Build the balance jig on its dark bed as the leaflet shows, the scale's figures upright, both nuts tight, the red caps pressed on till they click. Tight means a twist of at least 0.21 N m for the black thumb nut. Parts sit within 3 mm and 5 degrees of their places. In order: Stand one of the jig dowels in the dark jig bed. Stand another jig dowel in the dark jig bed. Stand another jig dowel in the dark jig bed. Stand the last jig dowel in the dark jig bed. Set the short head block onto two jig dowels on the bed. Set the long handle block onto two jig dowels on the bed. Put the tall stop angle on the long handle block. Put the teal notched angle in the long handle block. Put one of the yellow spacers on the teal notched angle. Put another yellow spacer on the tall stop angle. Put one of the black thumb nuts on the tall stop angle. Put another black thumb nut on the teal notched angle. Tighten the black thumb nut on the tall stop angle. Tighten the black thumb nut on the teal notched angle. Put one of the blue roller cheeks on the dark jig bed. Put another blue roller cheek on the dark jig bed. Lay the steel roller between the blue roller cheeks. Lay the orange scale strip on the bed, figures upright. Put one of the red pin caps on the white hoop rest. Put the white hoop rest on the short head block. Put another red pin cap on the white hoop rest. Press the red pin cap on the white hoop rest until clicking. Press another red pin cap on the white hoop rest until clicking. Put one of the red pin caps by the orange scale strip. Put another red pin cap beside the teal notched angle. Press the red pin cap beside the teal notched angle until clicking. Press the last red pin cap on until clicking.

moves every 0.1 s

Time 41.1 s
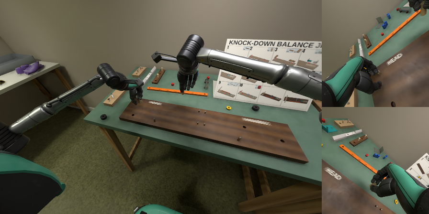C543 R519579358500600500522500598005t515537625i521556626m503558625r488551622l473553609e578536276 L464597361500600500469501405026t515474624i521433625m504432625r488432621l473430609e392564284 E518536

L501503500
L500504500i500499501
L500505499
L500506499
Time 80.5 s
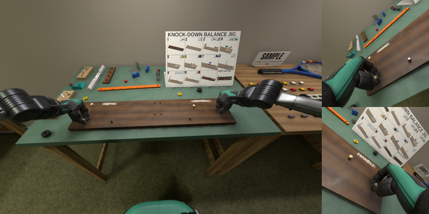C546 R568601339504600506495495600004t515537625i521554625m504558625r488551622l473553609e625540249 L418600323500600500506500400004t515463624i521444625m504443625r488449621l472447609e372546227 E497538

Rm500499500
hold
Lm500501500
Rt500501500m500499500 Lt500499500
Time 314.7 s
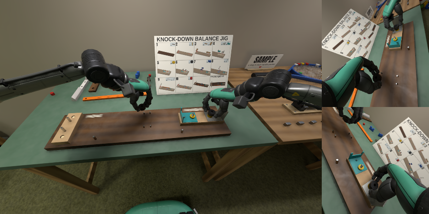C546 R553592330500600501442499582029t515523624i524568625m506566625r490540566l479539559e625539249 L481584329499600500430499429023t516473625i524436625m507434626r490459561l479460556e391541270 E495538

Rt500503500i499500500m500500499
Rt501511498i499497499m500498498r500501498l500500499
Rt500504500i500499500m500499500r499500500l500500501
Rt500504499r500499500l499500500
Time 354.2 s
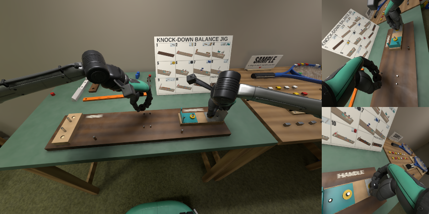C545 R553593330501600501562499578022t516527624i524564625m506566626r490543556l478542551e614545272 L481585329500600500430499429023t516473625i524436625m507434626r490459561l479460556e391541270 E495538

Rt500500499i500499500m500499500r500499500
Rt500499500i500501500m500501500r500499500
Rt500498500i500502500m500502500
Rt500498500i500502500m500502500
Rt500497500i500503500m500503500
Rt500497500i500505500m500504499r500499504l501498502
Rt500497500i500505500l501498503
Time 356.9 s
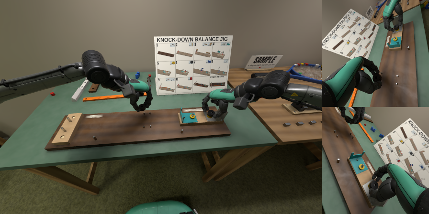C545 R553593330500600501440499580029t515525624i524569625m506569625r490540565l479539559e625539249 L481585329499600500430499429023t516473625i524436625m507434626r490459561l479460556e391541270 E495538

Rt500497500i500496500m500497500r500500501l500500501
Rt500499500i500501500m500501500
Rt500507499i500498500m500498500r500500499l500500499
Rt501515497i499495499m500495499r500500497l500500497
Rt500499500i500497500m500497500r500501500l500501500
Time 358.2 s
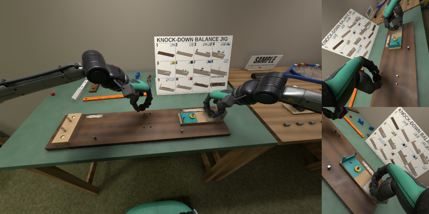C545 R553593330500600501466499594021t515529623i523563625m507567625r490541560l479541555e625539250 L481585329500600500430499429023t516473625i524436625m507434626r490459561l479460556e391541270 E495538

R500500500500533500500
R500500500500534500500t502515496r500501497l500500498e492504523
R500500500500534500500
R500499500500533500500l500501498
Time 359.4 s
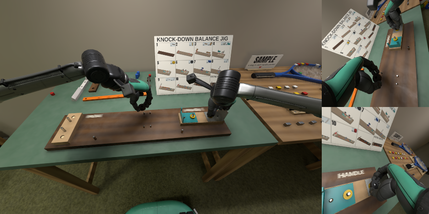C546 R553593330500600500562499578021t515529624i523564624m506566625r490543556l478542551e614545272 L481584329499600500430499429023t516473625i524436625m507434626r490459561l479460556e391541270 E495538

Rt501514496i499494499m500491497
hold
Rt500507498i499497499m500495498
Rt500499500i501500500m499500500
Ri501501500m500501500
Rt500498500i500502500m500502500
Rt500498500i500502500m500502500
Rt500497500i500503500m500503500
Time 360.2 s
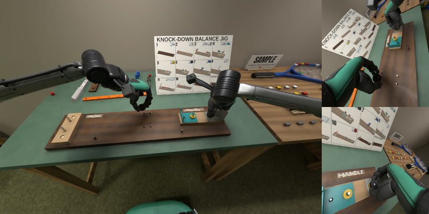C546 R553593330501600500562500578026t515526624i524566625m506569625r490543556l478542551e614545272 L481584329500600500430499429023t516473625i524436625m507434626r490459561l479460556e391541270 E495538

Rt500497500i500503500m500503500
R500499500i500504500m500502500r500499502l500499501
Rt500498500l500498503
Rt500498500i500503500r500498506l501498506
R500500500500494500500r500499504l500499504
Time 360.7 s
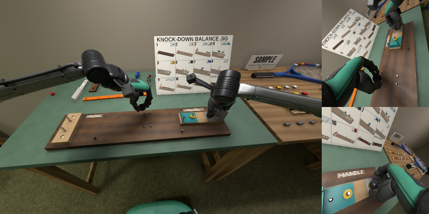C546 R553593330501600500562500579033t515523624i524571625m506571625r490541560l478540555e614545272 L481584329500600500430499429023t516473625i524436625m507434626r490459561l479460556e391541270 E495538

R500500500500483500500l500500502
R500500500500472500500r500500502l500500502
R500499499500464501500t500499501
R500499499501460501500r500500502
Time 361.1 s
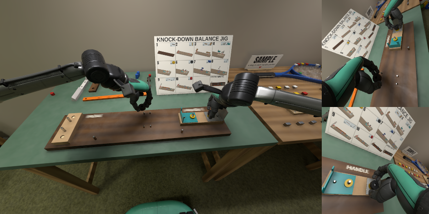C546 R553593330500600500523500597035t515522624i524572625m506571625r490541563l478540558e619543263 L481584329500600500430499429023t516473625i524436625m507434626r490459561l479460556e391541270 E495538

R500499499501459500500r500500502l500500502
R500499500500459500500r500500502
R500499500500459501500r500500502l501500501
R500500500500462501500l501499501
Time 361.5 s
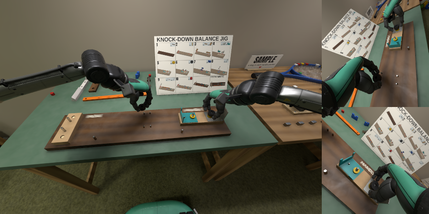C546 R552593330501600500465500594035t515521625i524572625m506572625r490541565l478540559e625539251 L481584329500600500430499429023t516473625i524436625m507434626r490459561l479460556e391541270 E495538

R501500500501467501500
R501499500501477501500
R501499500500489501500
hold
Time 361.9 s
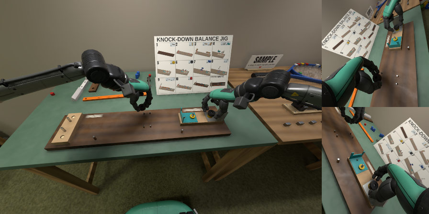C546 R553593330500600500440500580035t515521625i524572625m506571625r490541566l479539560e625539249 L481584329500600500430499429023t516473625i524436625m507434626r490459561l479460556e391541270 E495538

R499500500500500500500
Rt500501500i500499500
hold
hold
Rt500506500i500496500m501495500
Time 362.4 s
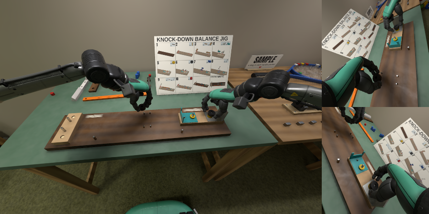C546 R552593330500600501441500580034t515522625i524571625m506571625r490541566l479539560e625539249 L481584329499600500430499429023t516473625i524436625m507434626r490459561l479460556e391541270 E495538

hold
Rt500506500i500496500m500495500
Rt500502499i500501500m499500500
Rt500507498i499499500m500499499l500500499
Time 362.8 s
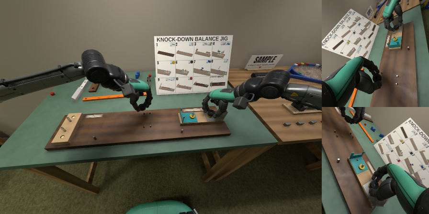C546 R553593330500600501441500580027t515526625i524568625m506567625r490541566l479539560e625539249 L481584329499600500430499429023t516473625i524436625m507434626r490459561l479460556e391541270 E495538

Rt501511497i499497499m500496498r500500497l500500497
R500499500500505500500t501509498i499497499m500497499l501500497
R500499500500514500500i500497500m500496499r500500497
R500499500500523500500t501508498i500498500m500495499r500500497l501501497
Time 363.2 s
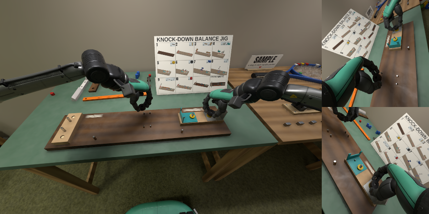C546 R553593330500600500452500588023t515529624i523565625m506568625r490541563l479539557e625539249 L481584329499600500430499429023t516473625i524436625m507434626r490459561l479460556e391541270 E495538

R500499500500529500500t501510498i500497500m500493498
R500499500500532500500t501512497i500496499r500500497
R500499500500533500500m499492497r500501497l500500498
R500499500500533500500t501513496l500500498e492503522
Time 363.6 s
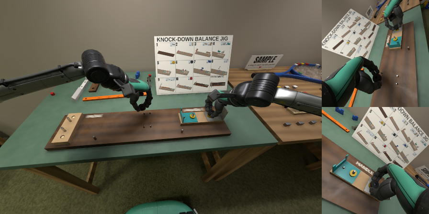C546 R553593330500600500496500600022t515529624i524565625m506567625r490541559l479540554e624540253 L481584329499600500430499429023t516473625i524436625m507434626r490459561l479460556e391541270 E495538

R500499500500533500500t501514496i499495498m499490497r500501497l500500498
R500499500500533500500l500501498
R500500500500533500500
R500499500500531499500
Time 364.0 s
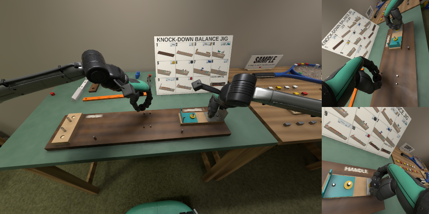C545 R553593330500600501543500590021t515529624i523564624m506567625r490542557l479541552e619543264 L481584329499600500430499429023t516473625i524436625m507434626r490459561l479460556e391541270 E495538

R500499500500527499500t501513496i499496499m500492497r500501499l500501499
R500499500500519500500
R500499500499509500500
Rt501512497i500496499r500501499
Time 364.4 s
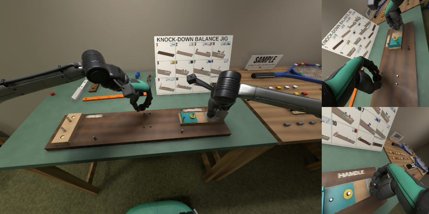C546 R553593330500600500562500578021t516529624i523565624m506567625r490542556l478542551e614545272 L481584329499600500430499429023t516473625i524436625m507434626r490459561l479460556e391541270 E495538

hold
R500499499500500500500
hold
hold
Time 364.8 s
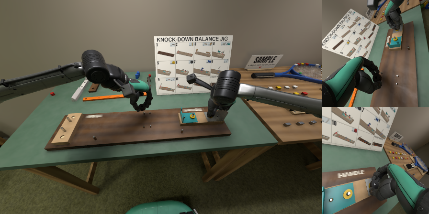C546 R553593330500600500562500578021t516529624i524564624m506567625r490543556l478542551e614545272 L481584329499600500430499429023t516473625i524436625m507434626r490459561l479460556e391541270 E495538

Rt500512497
Rt500506499i500498500m500496499
Rt501500500i500499500m500499500
Rt500499500i500501500m500501500
Rt500498500i500502500m500502500
Rt500498500i500503500m500502500
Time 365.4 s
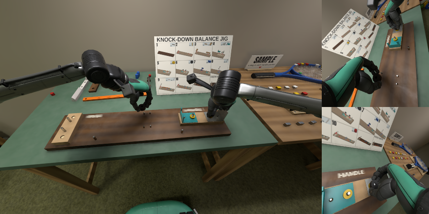C545 R553593330500600500562500578026t516527624i524566625m506569626r490543556l478542551e614545272 L481584329499600500430499429023t516473625i524436625m507434626r490459561l479460556e391541270 E495538

Rt500497500i500503500m500503500
Rt500497500i500503500m500503500
Rt500496500r500498504l500499504
Rt499497500i500502501l500499503
Ri500502501r500498507l501498506
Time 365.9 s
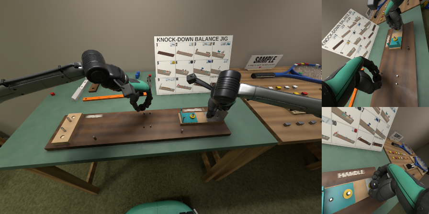C545 R553593330500600500562500578034t515523624i524570625m506572626r490541559l478541554e614545272 L481584329499600500430499429023t516473625i524436625m507434626r490459561l479460556e391541270 E495538

R500500500500494500500i500502500l500500503
R500500500500483500500r500500504l500500503
R501500499500472500500r500500502l500500502
R501499499500464500500r500500502
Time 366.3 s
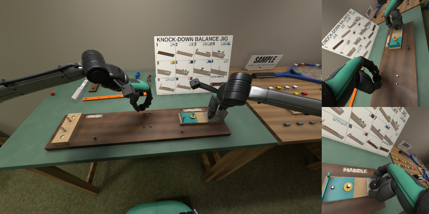C546 R553593330500600500543500590035t515522624i524572625m506572626r490541564l478540557e618544266 L481585329500600500430499429023t516473625i524436625m507434626r490459561l479460556e391541270 E495538

R500499500501461500500r500500502l501499502
R499499500501459500500
R500499499500459501500
R500499500500459501500
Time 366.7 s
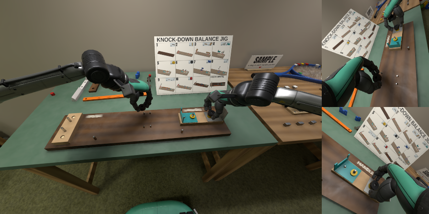C545 R553593330501600500486500599035t515522624i524572625m506572626r490541566l479539559e624540253 L481584329500600500430499429023t516473625i524436625m507434626r490459561l479460556e391541270 E495538

R500499500500462501500
R501500500501467501500
R500499500501476501500
hold
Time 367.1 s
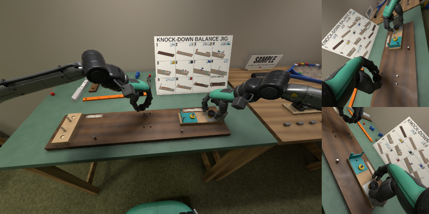C545 R553593330500600501442500582035t515522624i524572625m506572626r490541566l479539559e625539249 L481584329500600500430499429023t516473625i524436625m507434626r490459561l479460556e391541270 E495538

R500499500500497500500
hold
R500500500t500501500i500499500m500499499
hold
Rt500505500i500496500m500495500
Rt500505500i500496500
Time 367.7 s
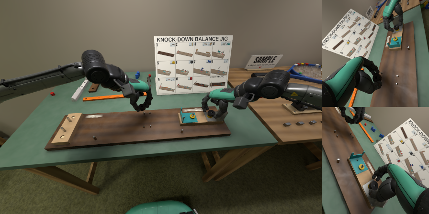C545 R553593330500600501440500580032t515523624i524570625m506571625r490541566l479539559e625539249 L481584329499600500430499429023t516473625i524436625m507434626r490459561l479460556e391541270 E495538

Rt500501500i500496500m500496500
Rt500501500i500499500m500499500
Rt500506499i499499500m500498499
R500500500t501513497i499496499m500495498r500500497l500500498
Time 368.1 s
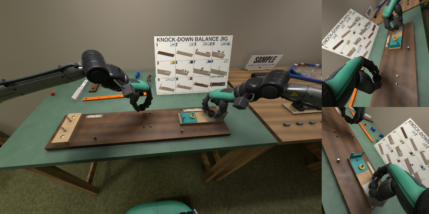C545 R553593330500600501440500580027t515525625i524567625m506567625r490541566l479539559e625539249 L481584329499600500430499429023t516473625i524436625m507434626r490459561l479460556e391541270 E495538

Rt502520494i499493498m500492497
Rt502519494i499493498m500492497l501500497
R500499500500505500500i499493498m500490496r500500497
R500499500500514500500m499489496l501501498
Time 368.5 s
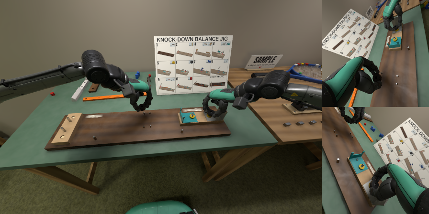C545 R553593330500600501442500582021t515529624i523564624m506567625r490541562l479539556e625539249 L481584329499600500430499429023t516473625i524436625m507434626r490459561l479460556e391541270 E495538

R500499500500523500500r500500497l500500498
R499499500500529500500r500500497l500500498
R500499500500532500500t501517495l500500498
R500499500500533500500r500501497l500501498
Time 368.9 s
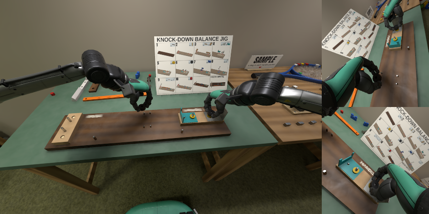C545 R553593330500600500478500597021t515529624i523564624m506566625r490540559l479539554e624540252 L481584329499600500430499429023t516473625i524436625m507434626r490459561l479460556e391541270 E495538

R500499500500534500500e492503522
R500499500500534500500t501516496i500495499m500490497l500501498
R500499500500533500500t501515496m500491497r499501499
R500500500500533500500r499501499l500501499
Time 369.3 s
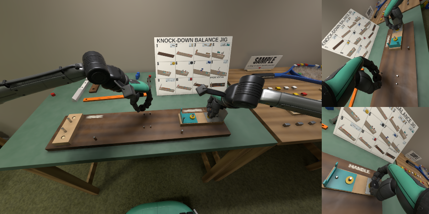C545 R553594330500600501520499598021t515529624i523564624m506566625r491541557l479541552e620543262 L481585329499600500430499429023t516473625i524436625m507434626r490459561l479460556e391542270 E495538

R500500500500531500500t501513496i499496499m500492497
R500500500499527500500t500511497i499497499m500493498r500501499
R500500500499519500500t500510497l500501500
R500499499500509499500t500509498i500498500
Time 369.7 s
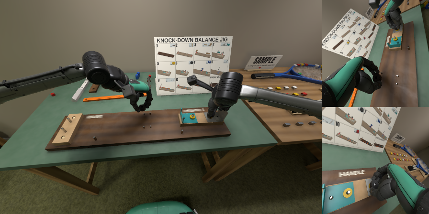C545 R553594331500600501561500580022t515529624i523564625m506567625r490543556l478542551e614546271 L481585329499600500430499429023t516473625i524436625m507434626r490459561l479460556e391541270 E495538

hold
Ri500498499
Rt501509498
Rt500504499i500499500m500496499
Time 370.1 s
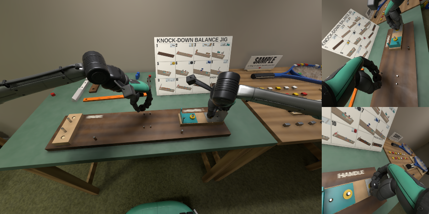C545 R553594330500600501562499578022t515528624i524565625m506567625r490543556l478542551e614546272 L481585329499600500430499429023t516473625i524436625m507434626r490459561l479460556e391541270 E495538

Rt499500500i500500501m500499500
Rt500499500i500501501m500501500
Rt500498500i500502500m500502500
Rt500498500i500503500m500502500
Rt500497500i500503500m500503500
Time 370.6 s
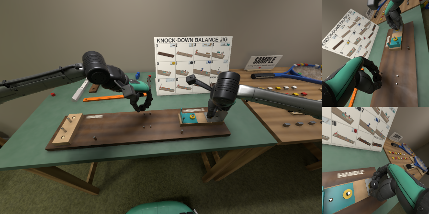C545 R553594330500600501562499578027t515526624i524567625m506569626r490543556l478542551e614546272 L481585329500600500430499429023t516473625i524436625m507434626r490459561l479460556e391541270 E495538

R500500500t500496500i500504500m500504500r500500503l501498502
Rt500496500i500504500m500502500r500499504l500499503
Rr500497505l501498505
Rr500498506l500499503
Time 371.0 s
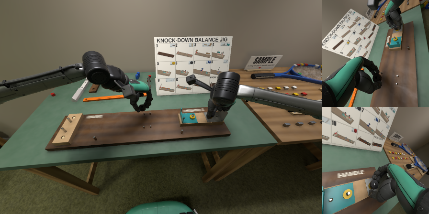C545 R553594330500600501562499578035t514522624i524572625m506572626r490541561l479540555e614546272 L481585329499600500430499429023t516473625i524436625m507434626r490459561l479460556e391541270 E495538

R500500500500494500500
R500500500500483500500r500500504l500500502
R500500499500472500500
R500499499500464500500
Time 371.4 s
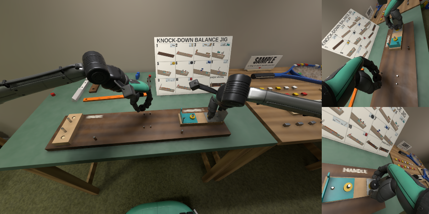C545 R553594330501600500537499593035t515522624i524572625m506572626r490540565l478540557e618544267 L481585329500600500430499429023t516473625i524436625m507434626r490459561l479460556e391541270 E495538

R500499499500461500500r500500501l500500502
R500499499500459501500
R500499500500459501500
R500499500500459501500l501499501
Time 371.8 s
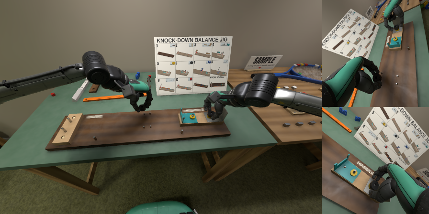C545 R552594330501600500479500598035t515522624i524572625m506572626r490540566l478540559e624540254 L481585329500600500430499429023t516473625i524436625m507434626r490459561l479460556e391541270 E495538

R500500500500462500500
R501499500501467500500
R501499500501476501500
hold
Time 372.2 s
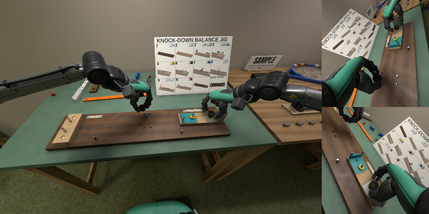C545 R553594330500600501441500581035t515522624i524572625m506572626r490540566l479539560e625539249 L481585329500600500430499429023t516473625i524436625m507434626r490459561l479460556e391541270 E495538

R500499500500497501500
hold
Rt500501500i500499500m500499500
R500500500
Rt500505500i500495500m500494500
Ri500495500
